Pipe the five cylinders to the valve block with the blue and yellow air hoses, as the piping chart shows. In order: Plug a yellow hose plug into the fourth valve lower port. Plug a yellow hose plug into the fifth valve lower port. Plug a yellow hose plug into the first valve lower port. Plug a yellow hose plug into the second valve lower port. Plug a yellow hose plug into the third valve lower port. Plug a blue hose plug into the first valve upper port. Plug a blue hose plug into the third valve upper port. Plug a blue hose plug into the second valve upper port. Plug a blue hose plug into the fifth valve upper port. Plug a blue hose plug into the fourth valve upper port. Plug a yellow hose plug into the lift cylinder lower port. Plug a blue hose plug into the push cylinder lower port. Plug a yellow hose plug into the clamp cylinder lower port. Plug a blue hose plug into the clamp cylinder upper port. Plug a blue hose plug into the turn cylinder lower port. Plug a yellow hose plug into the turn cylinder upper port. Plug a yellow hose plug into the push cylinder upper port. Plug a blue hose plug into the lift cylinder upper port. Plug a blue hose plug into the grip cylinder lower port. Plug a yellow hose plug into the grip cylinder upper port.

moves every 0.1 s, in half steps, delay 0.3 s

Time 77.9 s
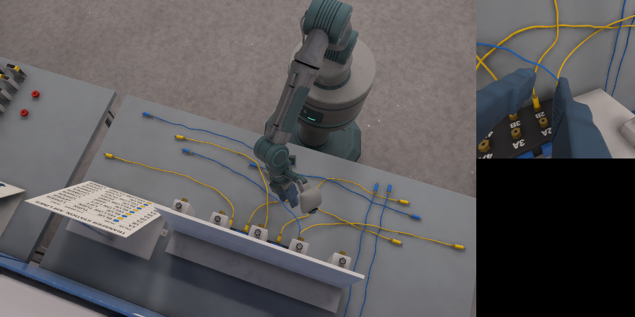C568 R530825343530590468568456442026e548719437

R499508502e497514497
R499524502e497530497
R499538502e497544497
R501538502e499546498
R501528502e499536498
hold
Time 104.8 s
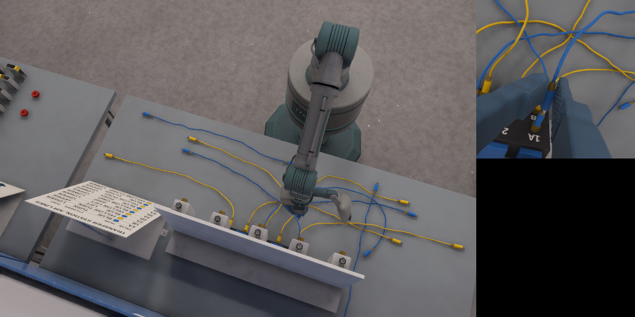C568 R531829334509599493597490477010e553735425

R484548469
R495528480
R500510494
hold
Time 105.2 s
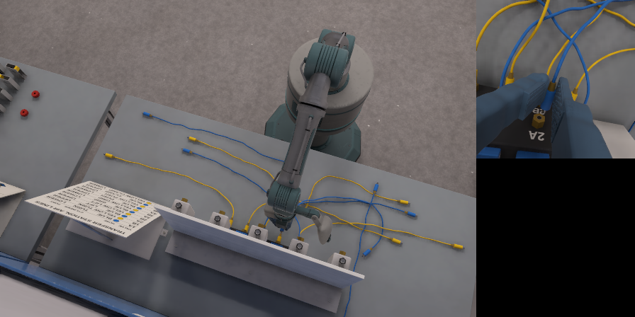C568 R523840326507599492594491468010e549743416

hold
hold
hold
hold
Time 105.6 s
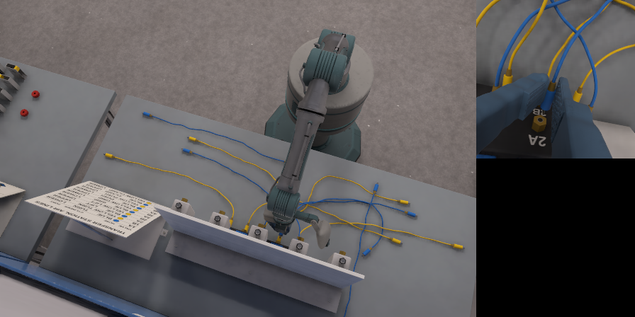C568 R523841325506599491594491468010e548744415

hold
hold
R497496497
R492494492
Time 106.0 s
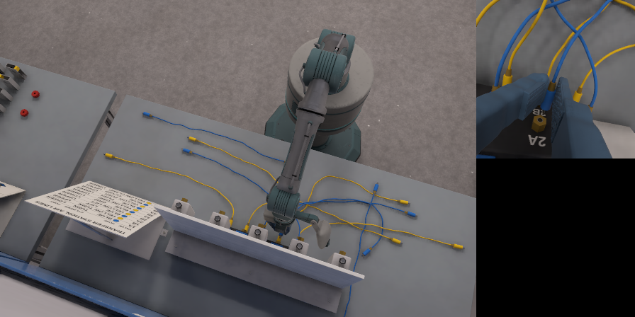C568 R523842325506599491594491468010e548744415

R491494487
R491494487
R493494488
R495496488
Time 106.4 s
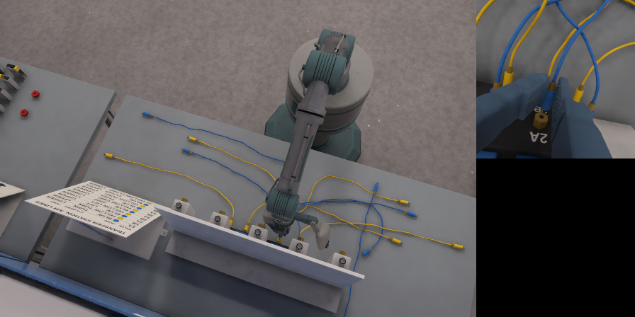C568 R522841323506599492594491468010e548746414

R494496486
R494496484
R494496486
R496496493
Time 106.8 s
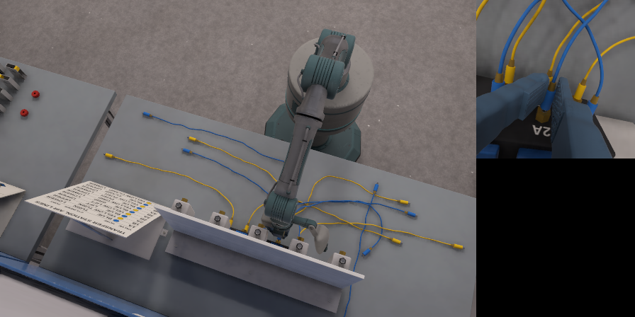C568 R521841321507599492594491468010e547748412

R498496499
R500496506
R502496509
hold
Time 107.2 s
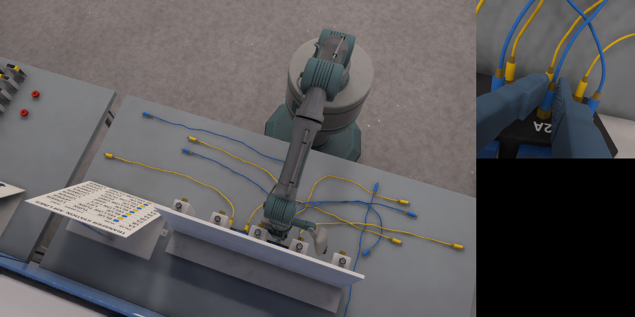C568 R521841320507599492594491468010e547749411

hold
hold
hold
hold
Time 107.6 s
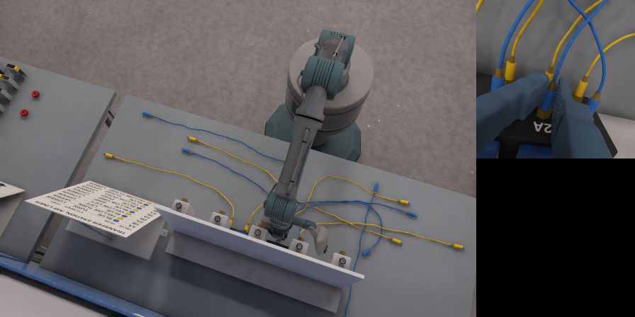C568 R521841320506599491594491468010e547748412

hold
R500496506500500500516
hold
R501496504
R500496500
hold
